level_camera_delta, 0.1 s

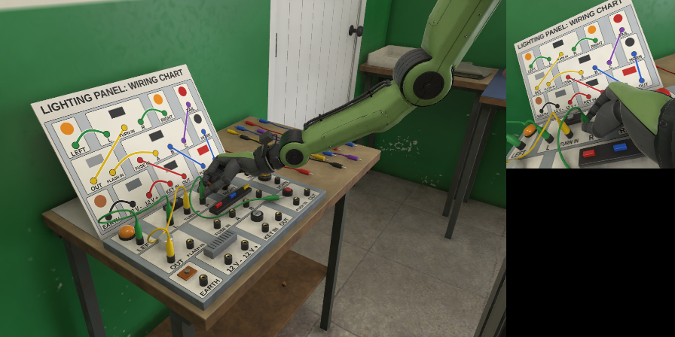R -104 460 762, -66 59 -46, -58 -2 81, 0, tips 18 37 125, 18 58 126, 7 45 63, -10 43 56. Camera 1332, 0 47 88, 100 -1 0

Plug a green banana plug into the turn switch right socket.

R504503499500500498500t500523491i502475489m500500500r500499501
